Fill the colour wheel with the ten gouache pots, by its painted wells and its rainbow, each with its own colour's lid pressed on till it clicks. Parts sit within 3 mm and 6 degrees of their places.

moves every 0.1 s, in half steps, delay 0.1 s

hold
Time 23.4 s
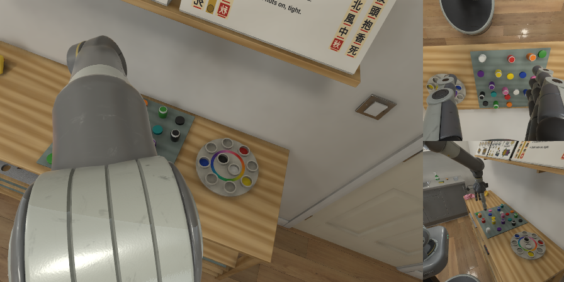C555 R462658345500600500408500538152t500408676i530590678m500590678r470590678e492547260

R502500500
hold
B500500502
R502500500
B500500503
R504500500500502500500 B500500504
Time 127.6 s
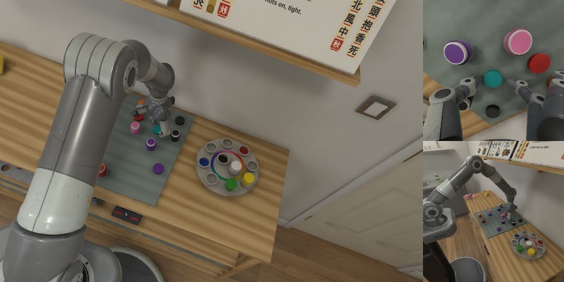C555 R484722408501600499446501584052t500461676i530622659m500536678r470625657e466585339

hold
Rm500501501
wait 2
Rt500505500i500502498m500496500
hold
Rm500496500
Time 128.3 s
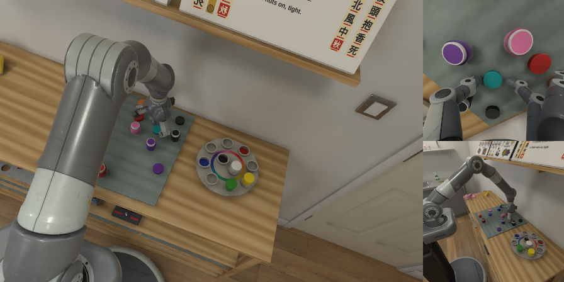C555 R484723409500600500446500584049t500463676i530622659m500535678r470625657e467585339

Rt500505500m500496500
Rt500505500m500496500
Rm500496500
Rt500505500m500496500
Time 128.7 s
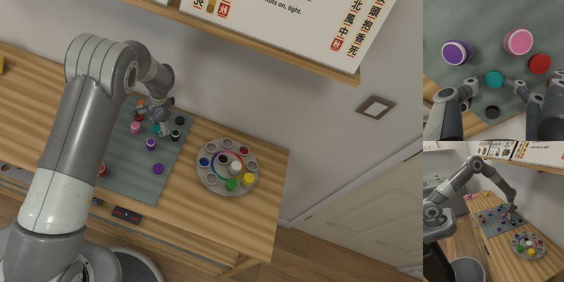C555 R484723409500600500446500584040t500469676i530621660m500532678r470625657e467585339

Rt500499500m500500501
Rt500502499i500502498m500495499r500498502
Rt500505499i500498501m500491498r500495505
Ri500494505r500493506
Rt500506499i500493506m500492498r500492506
Ri500494504m500492498r500492506
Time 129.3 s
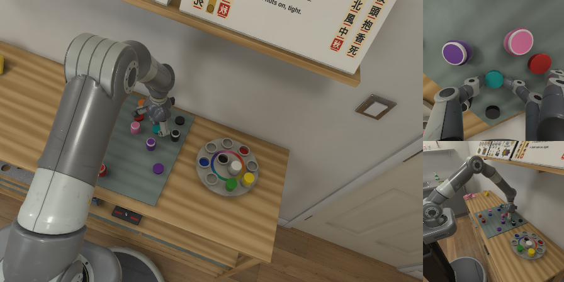C555 R484723408500600500446501584037t500470676i530616664m500530678r470621660e467585339

R500498500i500495504m500491498r500492506
R500496500i500495503r500492505
R500488500i500494504r500492505
R500480500m500492498r500492505
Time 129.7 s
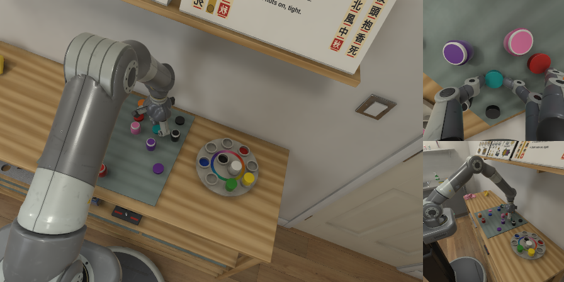C555 R484722408501600499446501584037t500470676i530610669m500530678r470611668e466585339

R500470500i500495503r500492505
R500462500i500497501r500492505
R498454502e488476486
R494450503i500498501r500496502
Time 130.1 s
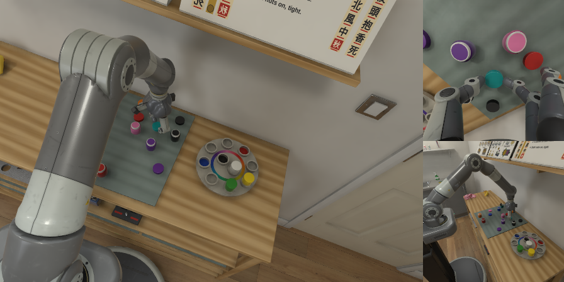C555 R484716408501600500446500584037t500470676i530603673m500530678r470601674e466581336

R476458513500494500500i500495502
R453478524500484500500
R437494535498476500500
R429500540498470500500i500496502r500499500
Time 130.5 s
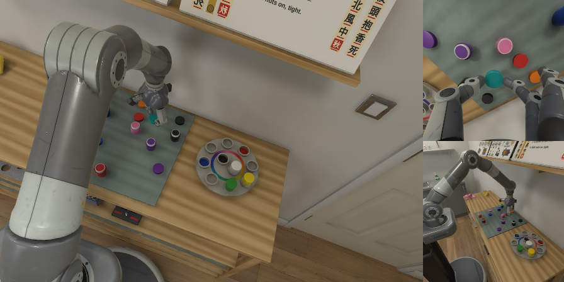C555 R479707411500600500441500581037t500470676i530598675m500530678r470597676e462578335

R429500540500468500500
R429500540502468500500
R429500540500468500500r500498500
R427502539500468500500
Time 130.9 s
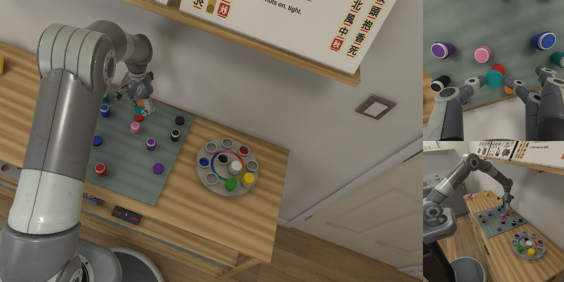C555 R463707420501600500424501565037t500470676i530595676m500530678r470596676e457582339

R427502539502468500500
R429500538502468500500
R431498536500468500500
R431500536500468500500
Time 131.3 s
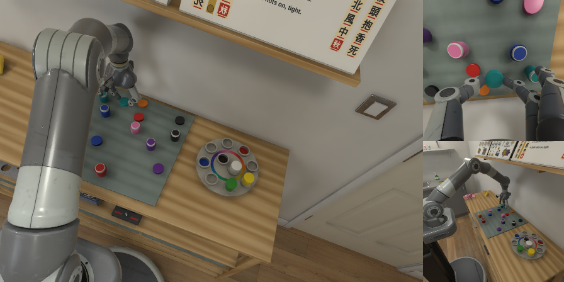C555 R447708429501600500410501544037t500470676i530595677m500530678r470594676e451589343

R437500535502472500500
R444498531502474500500
R448498526500482502500
R457500523500492500500
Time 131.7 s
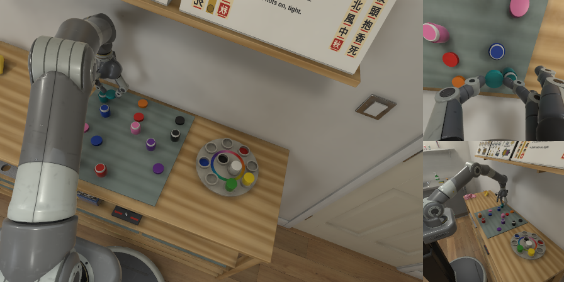C555 R432707436501600500402501522036t500470676i530595677m500530678r470594676e445597347

R468504518
R476510513
R485514508
R493510505
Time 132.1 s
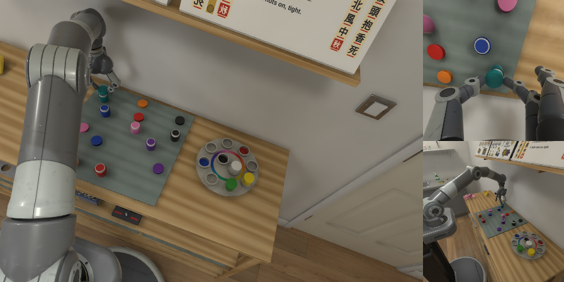C555 R425708440501600500402501519036t500470676i530595677m500530678r470594676e440603350

R498506502
hold
hold
hold
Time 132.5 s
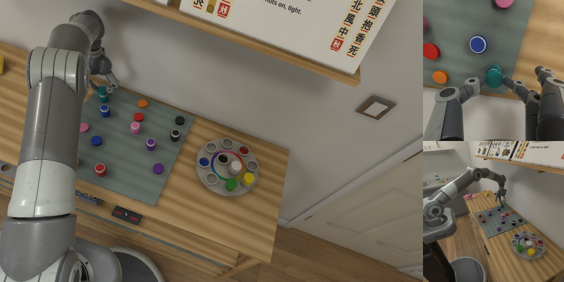C555 R423710441501600500402501519036t500470676i530595677m500530678r470594676e440605350

R502502498
R502506498
R502508500
R500508500
R500506500
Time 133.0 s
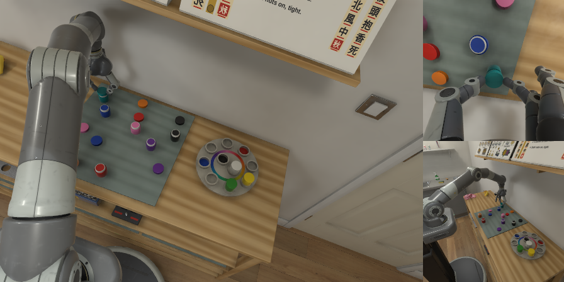C555 R424711441501600500402501519036t500470676i530595677m500530678r470594676e440605350

R500506498
R500506498
R502506500
R502506500
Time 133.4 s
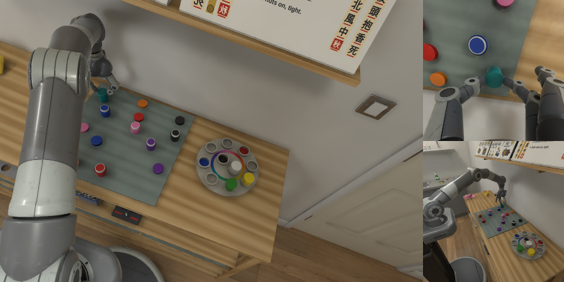C555 R424713441501600500402501519036t500470676i530595677m500530678r470594676e440606351

R500506500
R500506500
R500506500
R500506500
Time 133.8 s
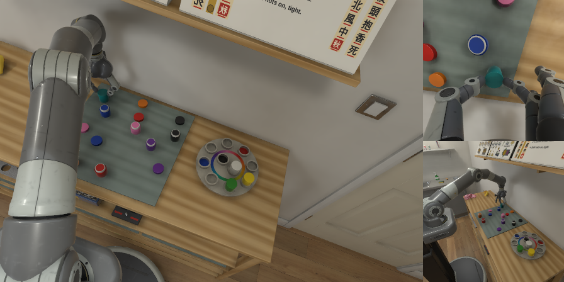C555 R424714441501600500402501519036t500470676i530595677m500530678r470594676e440607351

hold
hold
R500506500t500512496i500505498m500483495r500505498
Rt500520493i500506497m500472490r500506498
R500506500t500524491i500503498m500465486r500503499
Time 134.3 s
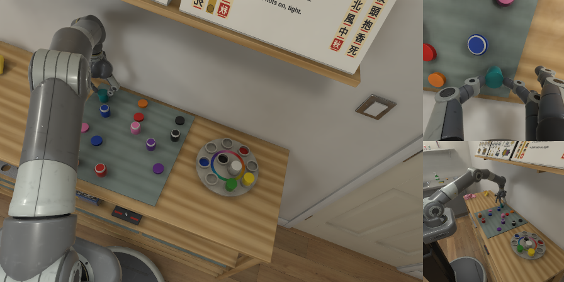C555 R424714441501600500402501519036t500471676i530595676m500530677r470595676e440607351

R500508500i500499500r500499501
R500510500i500497501r500497502
R500512500500498502500i500497501r500497501
hold
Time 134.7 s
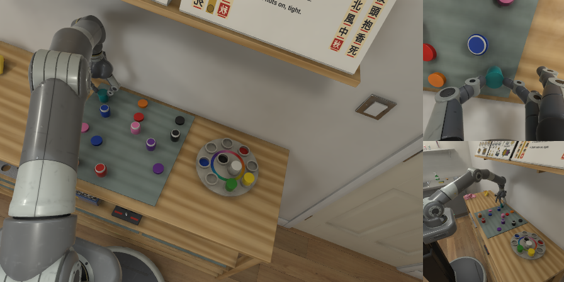C555 R424714441501600500402501519034t500472675i530597675m500529677r470597675e440607351

R498514498
R498516498
hold
R500518500
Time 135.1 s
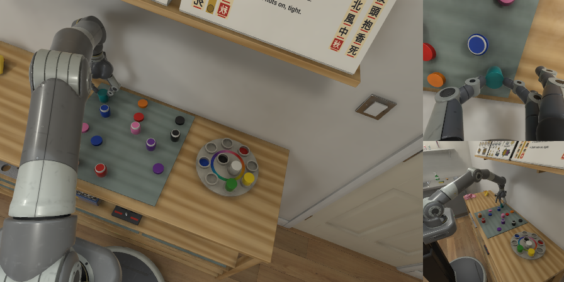C555 R424715441501600501402500518035t500472675i530595676m500530677r470595676e440607351

hold
R498516498
hold
R498516498498500500500
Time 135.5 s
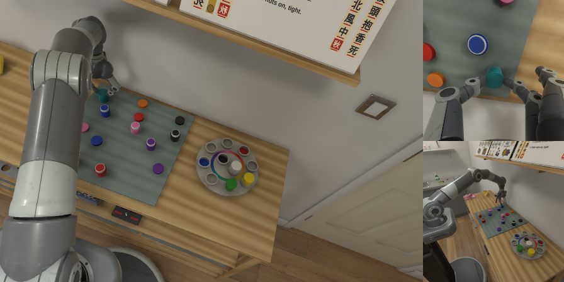C555 R424715441500600501402500518034t500472675i530595676m500530677r470595676e440607351

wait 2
R500512498t500521493i500499501m500467488r500499501
R500510498t500518494m500472490
R500506498t500516495m500475492
R500500498t500514496m500477493
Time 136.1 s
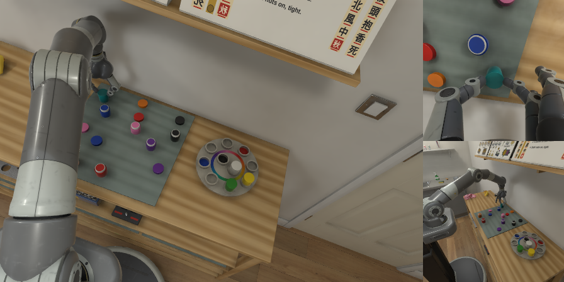C555 R424714441501600500402501518035t500472675i530595676m500530677r470595676e440607351

R500496498t500513496m500478493
R500494498m500480494
R500488500t500512496
R498484500m500482495
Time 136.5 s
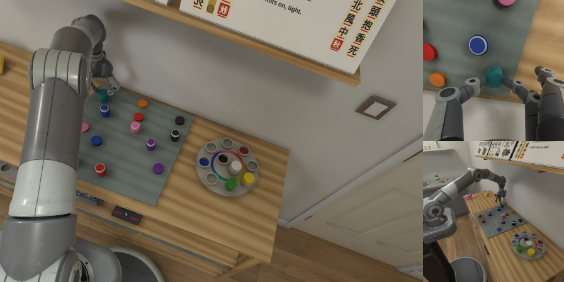C555 R424713441501600500402501518031t500473675i530594677m500527677r470594676e440606351

R498484500t500509498m500488497
R500478500t500510498
R502474500
R500474500t500511497m500488496
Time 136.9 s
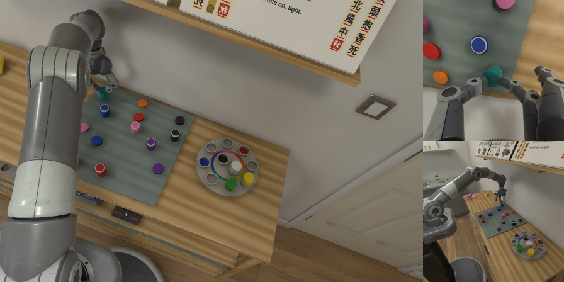C555 R424709441501600500402501518022t500476675i530594677m500521676r470594676e440604350

R500476500
R500480500
R500484500
R500488500
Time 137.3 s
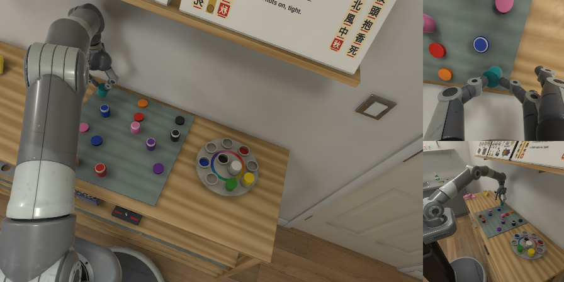C555 R424704441501600500402501518021t500476675i530594677m500521676r470594676e440602349

R500492500
R500496500
R500498500
hold
hold
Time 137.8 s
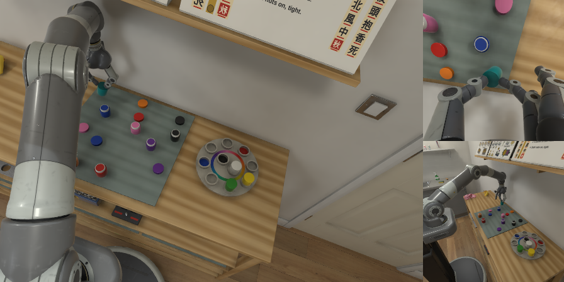C555 R424703441501600500402501518021t500476675i530594677m500521676r470594676e440601349

R498506500498500496500
R494512501499500492500
R492520501498500486500
R492524503496500483500
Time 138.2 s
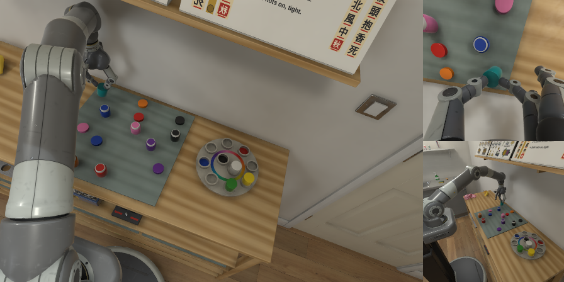C555 R423705441505600499402505518021t500476675i530594677m500521676r470594676e438603349

R490528503494500481500
R490526503496500481500t500511496
R492524503496500481500
R494520501496500483500
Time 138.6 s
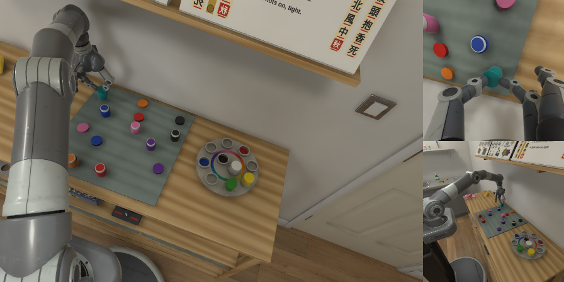C555 R421710442519598496403519518021t500476675i530594677m500521676r470594676e430613351

R494518501497500490500
R496510500
R498504500500500498500
hold
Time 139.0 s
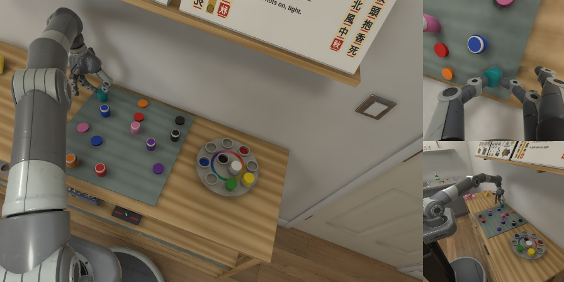C555 R420713442525597494405526518021t500476675i530594677m500521676r470594676e426623352

hold
hold
Rt500509497m500491497
Rt500503499m500497499
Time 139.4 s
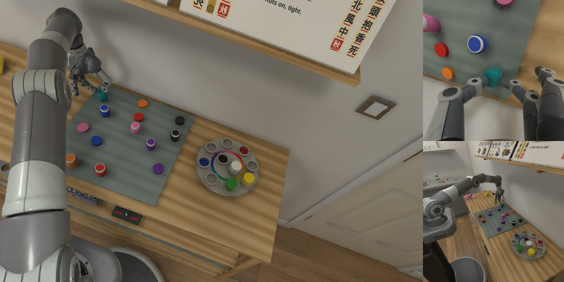C555 R420714442526596494405526518021t500476675i530594677m500521676r470594676e425624352

Rt500499500m500501500
Rt500498500m500502500
Rt500496500m500503500
Rt500495500m500504500
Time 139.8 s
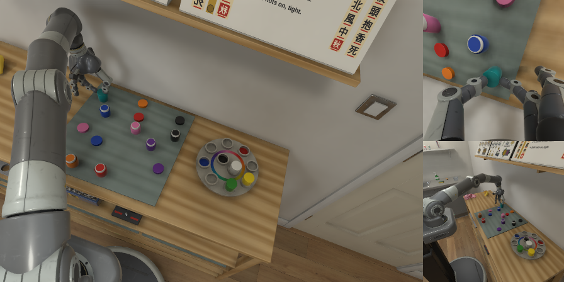C555 R420714442526596494405526518024t500475675i530594677m500523676r470594676e425623352

Rt500484500i500515492m500513501r500515492
Rt500479500i500520489m500515501r500520489
Rt500484500i500523485m500513501r500523485
Rt500493500i500516489m500508501r500516489
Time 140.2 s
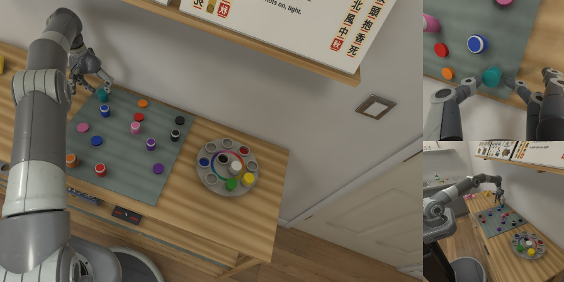C555 R420714442525597494405526518052t500460675i530609669m500535677r470610669e425623352

Ri500511491r500511491
Rt500501501i500506495r500506495
Ri500502498r500502498
Ri500505496
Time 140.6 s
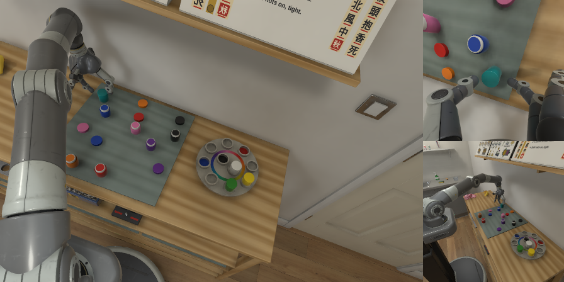C555 R420714442525597494405526518061t500456676i530620661m500540678r470621661e425623352

Rr500505496
Ri500504497
Ri500501499r500503497
R502500498
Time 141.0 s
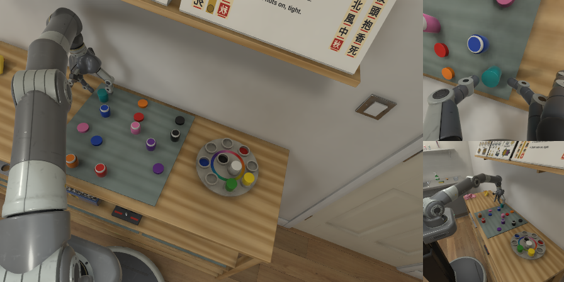C555 R420714442525597494405526518061t500457676i530625656m500541678r470624657e425623352

R504500498502500504500
R504502500503500508500
R508504499504500515500i500502498
R510506497506500521500
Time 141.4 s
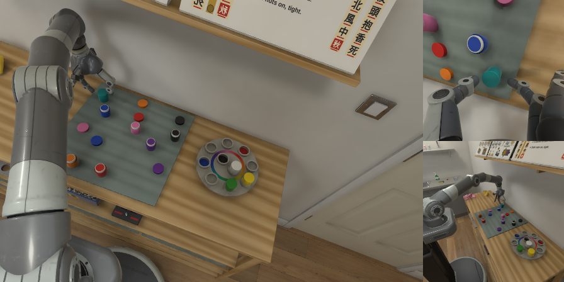C555 R421714442521598495404522518061t500457676i530623659m500541678r470625657e427620352

R512504497505500525500
R510506497505500525500i500503497
R508504499504500519500
R504502498503500512500
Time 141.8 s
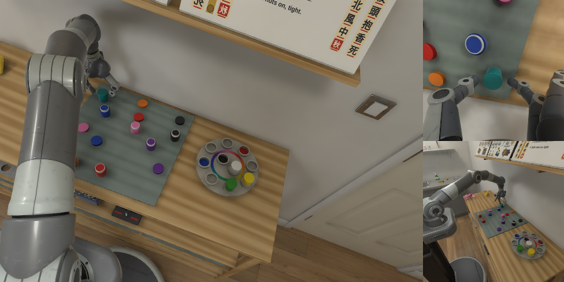C555 R423716441504600499402505519061t500457676i530623659m500541678r470625657e437611352

hold
R502500498502500502500
hold
hold
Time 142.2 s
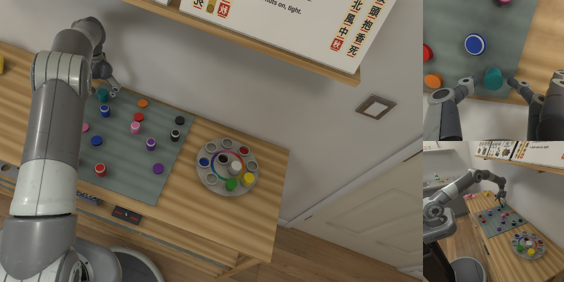C555 R423716441500600500402500519061t500457676i530622659m500541678r470625657e440608351

R500500500t500505500i500502498m500496500
Rm500495500
Rt500505500
Rt500506499m500495500
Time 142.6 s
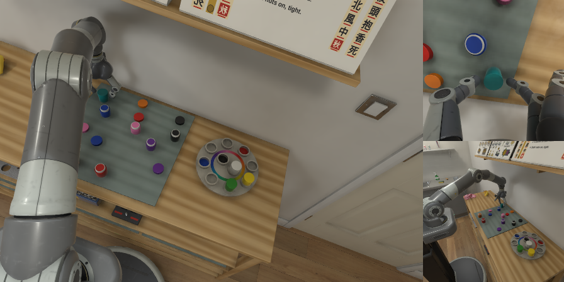C555 R423716441500600500402500519054t500460676i530622660m500537678r470625657e440608351

Rt500506500m500495500
Rt500505500m500495500
Rt500505500m500495500
Rt500505500m500495500
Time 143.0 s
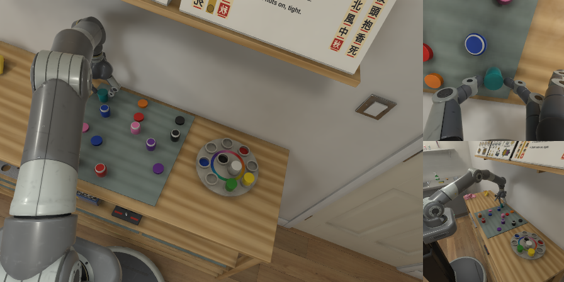C555 R423716441500600500402500519043t500466676i530621660m500532678r470625657e440608351

Rt500505500m500495500
R500500500t500501500m500499500
Rt500505499i500502498m500492498r500497502
Rt500510497i500498502m500484495r500493506
Rt500514496i500494505m500479493r500493506
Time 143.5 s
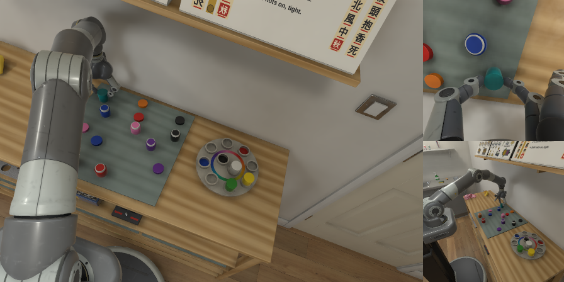C555 R423716441500600500402500519037t500469676i530621661m500529678r470623658e440608351

Ri500492506r500492506
Rt500515496i500492506m500480494r500492506
Ri500493505r500492506
Ri500493505r500492505
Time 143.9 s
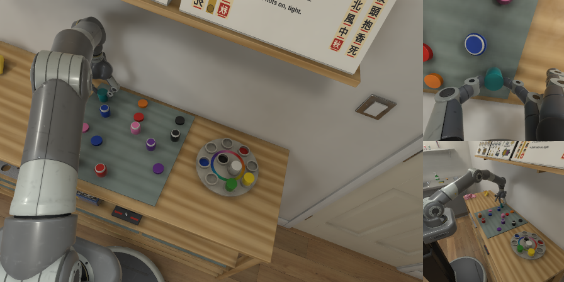C555 R423716441500600500402500519035t500470676i530612667m500528678r470613666e440608351

Rt500513496i500494504m500479493r500492505
Ri500496502r500492505
Ri500499500r500492505
Ri500498501r500492504
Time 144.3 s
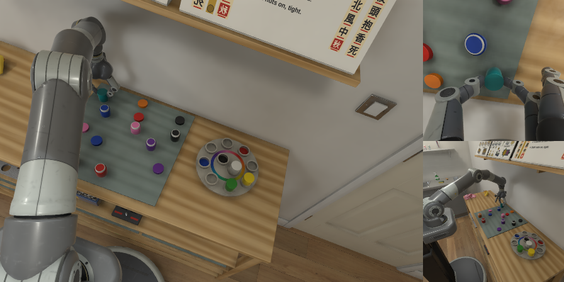C555 R423716441500600500402500519034t500471676i530605672m500528678r470604672e440608351

R502500498i500495503
hold
Rr500497501
R500498500
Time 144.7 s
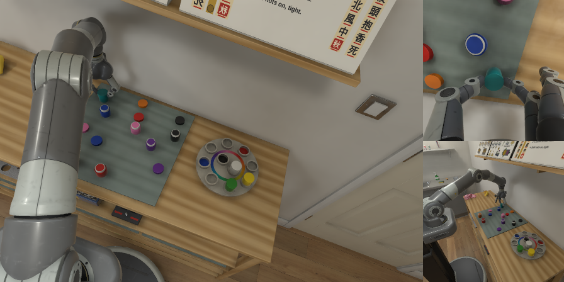C555 R424716441500600500402500519034t500471676i530601674m500528678r470597675e440608351

hold
R500496500
R500494500
R500492500
R500490500
